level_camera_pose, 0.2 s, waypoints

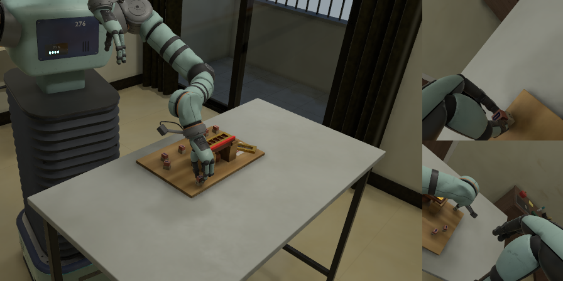R -228 397 1121, 0 100 0, 57 0 -82, 81, tips 13 -10 103, 18 89 104, 3 89 105. L 32 672 960, 0 100 1, -68 -1 73, 3, tips 13 -27 104, 14 -49 105, 5 -37 61. Camera 1489, 4 50 87, 100 -9 0
R443599530500600500557500418081t500500500i500500500m500500500 L508668490500600501432499573003t500500500i500500500m500500500

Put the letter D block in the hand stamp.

L508663490500600501433499574000t501490497i502509498m500500497
